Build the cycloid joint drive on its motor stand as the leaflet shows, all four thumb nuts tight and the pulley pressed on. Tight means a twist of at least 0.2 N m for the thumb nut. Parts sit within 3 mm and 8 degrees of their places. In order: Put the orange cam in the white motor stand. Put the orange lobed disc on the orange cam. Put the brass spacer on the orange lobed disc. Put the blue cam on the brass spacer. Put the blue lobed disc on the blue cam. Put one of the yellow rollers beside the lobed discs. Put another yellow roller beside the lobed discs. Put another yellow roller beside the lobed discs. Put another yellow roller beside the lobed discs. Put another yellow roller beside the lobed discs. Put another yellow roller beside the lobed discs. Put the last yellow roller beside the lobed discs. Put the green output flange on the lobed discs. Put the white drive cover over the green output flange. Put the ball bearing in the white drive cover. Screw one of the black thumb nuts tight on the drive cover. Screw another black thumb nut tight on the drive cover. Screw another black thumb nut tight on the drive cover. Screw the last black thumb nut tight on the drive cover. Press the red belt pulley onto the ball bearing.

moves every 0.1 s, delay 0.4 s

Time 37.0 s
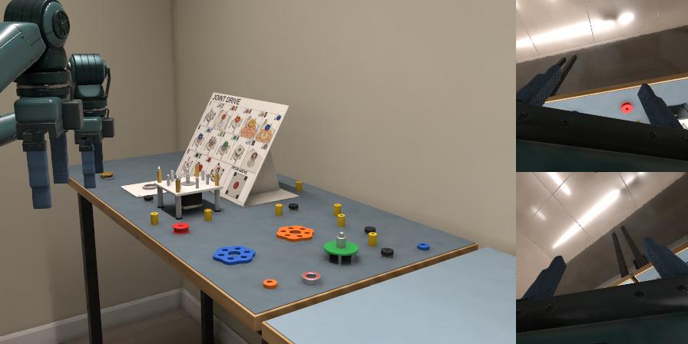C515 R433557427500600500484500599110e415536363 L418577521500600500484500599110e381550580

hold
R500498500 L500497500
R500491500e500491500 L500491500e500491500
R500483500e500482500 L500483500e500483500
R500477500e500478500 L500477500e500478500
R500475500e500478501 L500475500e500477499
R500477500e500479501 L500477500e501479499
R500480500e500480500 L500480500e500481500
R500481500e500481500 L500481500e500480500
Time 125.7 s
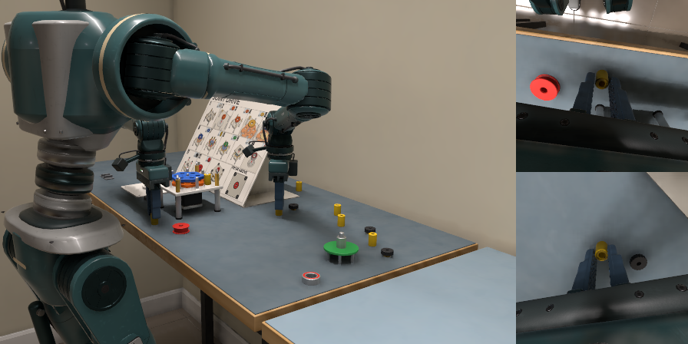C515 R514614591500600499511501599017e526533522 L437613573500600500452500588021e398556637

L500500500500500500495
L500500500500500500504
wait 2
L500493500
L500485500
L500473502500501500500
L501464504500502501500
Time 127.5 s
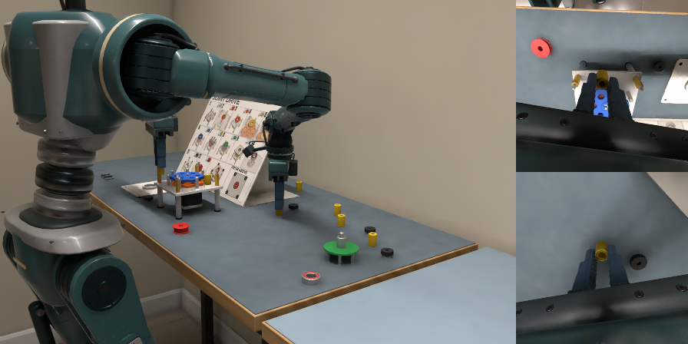C515 R514614591500600499511501599017e526533522 L440586593500600500463500593017e386537646

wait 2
L500500501
hold
L501502501
L501504500
L500505500
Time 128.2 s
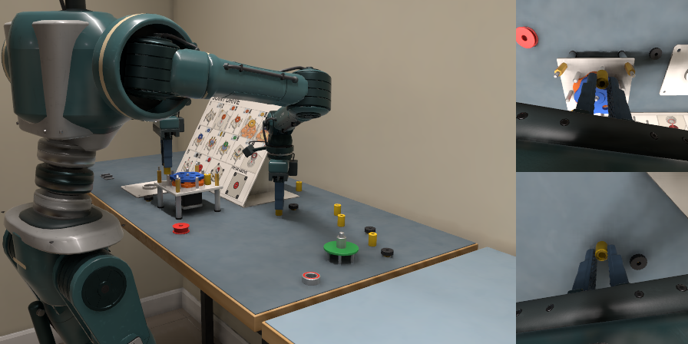C515 R514614591500600499511501599017e526533522 L442588597500600500464500593017e384537646

L500504500
L500504500
L500504500
L499504500
L499504500
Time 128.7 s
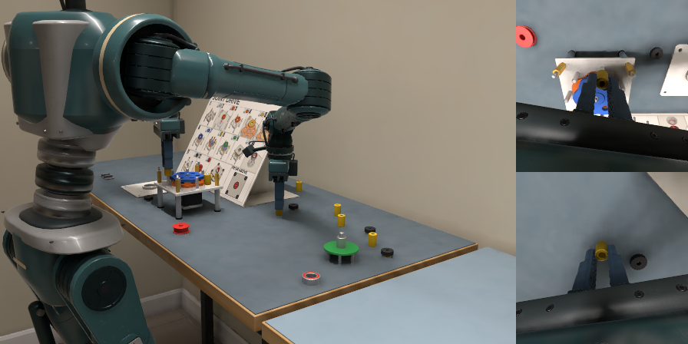C515 R514614591500600499511501599017e526533522 L442589598500600500464500593017e384538646

L500505500
L500505500500500500500
L500504500
L500504500
L500504500
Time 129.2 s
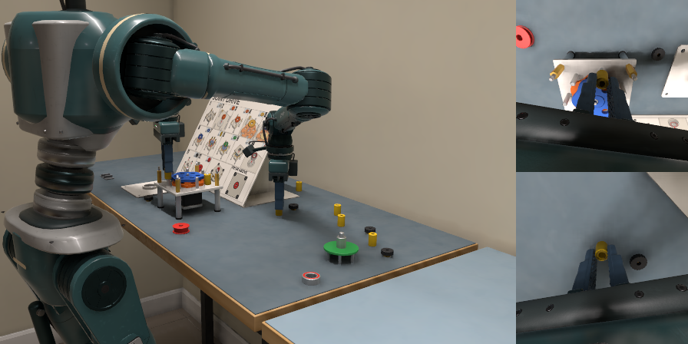C515 R514614591500600499511501599017e526533522 L442592598500600500464500593017e384539646

L500504500
hold
hold
hold
L500500500500500500514
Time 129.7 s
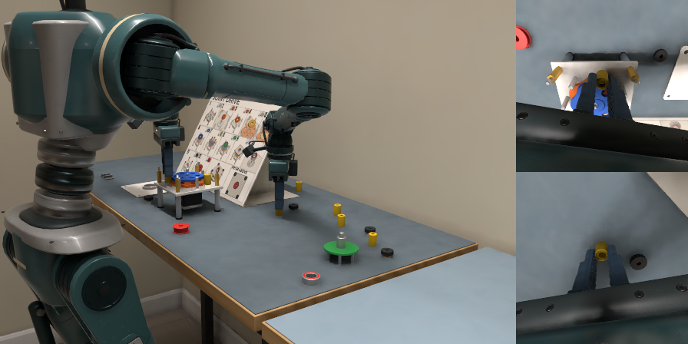C515 R514614591500600499511501599017e526533522 L442594598500600500464500593017e383540646

L500500500500500500508
hold
hold
hold
hold
R500493500 L500494500
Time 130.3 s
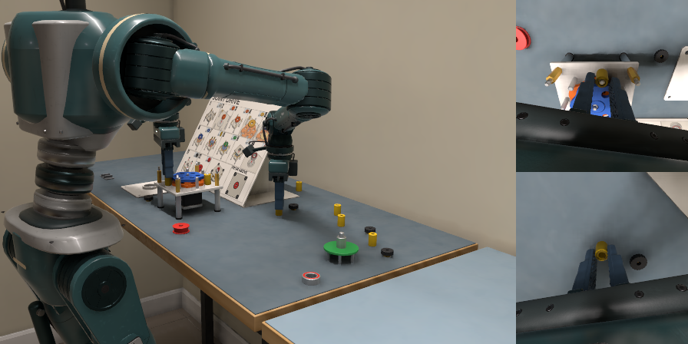C515 R514614591500600499511501599017e526533522 L442594598500600500464500593025e383540646

R500484501 L500486500500500500505
R500472501501500500500 L499480502500499500500
R498465500501501500500 L498478507500498500500
R490460501500504500500 L492482518500497500500
R480460502499506500500 L485489529500496500504
R470463503499506500500 L483495533500495500500
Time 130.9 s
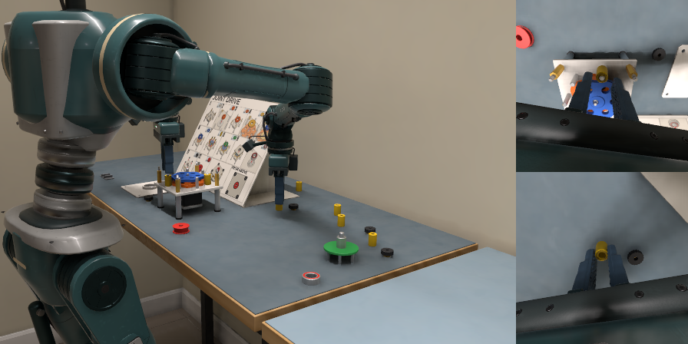C515 R514607591500600500511500599017e527530521 L442589598500600500464500593030e384538646

R464469504500507501500e496482511 L484498532500494501503
R462479505500507501500 L485499532501494500500
R461488506500507500500 L484500532501495500504
R458493508500507500500 L482501531500495500500
R456495511500507500500 L481501531500494500504
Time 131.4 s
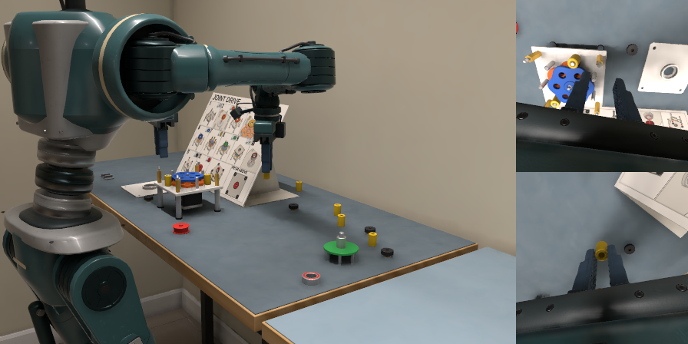C515 R502587592500600500521500598017e527520522 L435583613500600500456500590037e368532647

R455497512500507500500 L482500531500494500500
R455498513500506500500 L483500531500495500504
R456500514500506501500 L483502533500497500500
R456501515500507501500 L483504536500498501504
R456502516500507500500 L484508538
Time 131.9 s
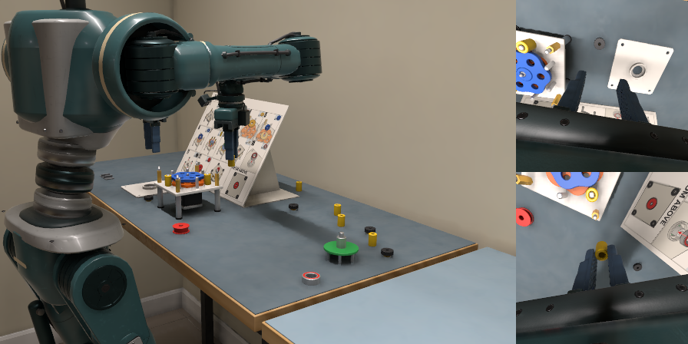C515 R478582597501600500534500594017e519517535 L425583630500600500447500585045e351528643

R457503515501507500500 L485511537501500500503
R461505514501506500500 L488509529
R466507512500505500500 L493506518
R477511508 L497503509
R488512505 L499501503
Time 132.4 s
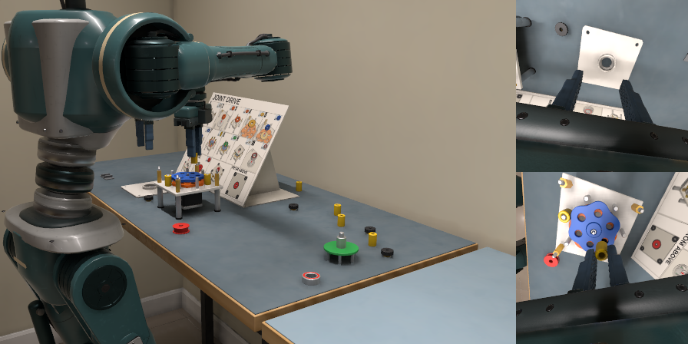C515 R454583605500600500546500589017e504519550 L416587649500600500444500583056e342526639

R496508502
hold
R500500500
hold
hold
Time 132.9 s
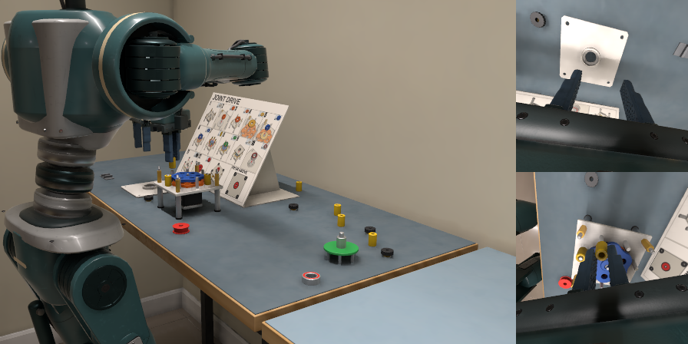C515 R443588609501600500550500587017e495522556 L414588655500600500444500583056e341526639

hold
R500501501
R500502501
R500504500
R500504500
R500504500
R500505500
R500506500
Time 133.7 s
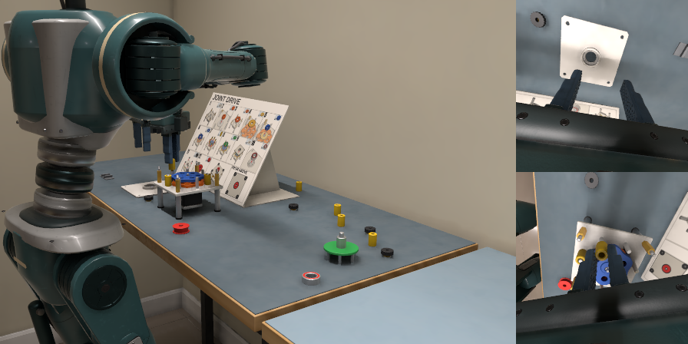C515 R443589609500600500550500587017e495522556 L414588655500600501444499583056e341526639

R500507501
R500505501
R500505501
R500505500
R500504500
